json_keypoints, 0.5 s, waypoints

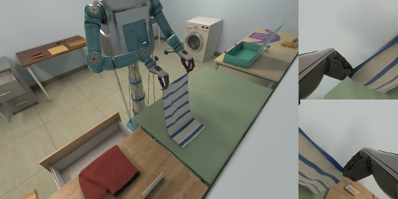R 492 -121 1219, 26 0 -97, 97 -2 26, 1, tips 12 39 124, 19 53 124, 3 56 125. L 496 106 1231, 25 1 -97, -97 -1 -25, 0, tips 12 -48 121, 20 -46 123, 3 -53 124. Base. Camera 963 -638 1745, -58 47 -67, 68 73 -7
{"right": {"points": [461.1, -121.2, 1334.8, 481.8, -121.3, 1216.1, 502.2, -121.6, 1221.5], "thumb": [12.0, 38.8, 123.6], "index": [18.6, 53.4, 124.4], "middle": [3.0, 56.3, 125.5]}, "left": {"points": [465.8, 105.1, 1347.5, 486.7, 105.8, 1228.9, 506.0, 106.1, 1234.0], "thumb": [11.6, -48.5, 120.7], "index": [20.0, -46.2, 123.0], "middle": [2.7, -52.8, 124.3]}, "base": [0.0, 0.0, 0.000]}

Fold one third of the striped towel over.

{"right": {"points": [461.4, -121.4, 1281.0, 482.9, -121.7, 1162.5, 502.2, -122.0, 1167.7], "thumb": [19.0, 65.3, 111.6], "index": [19.5, 37.3, 117.3], "middle": [4.6, 46.9, 120.9]}, "left": {"points": [465.6, 105.4, 1293.0, 486.5, 106.3, 1174.5, 505.8, 106.6, 1179.5], "thumb": [18.2, -65.9, 111.6], "index": [19.5, -34.9, 116.3], "middle": [4.3, -44.4, 120.1]}}
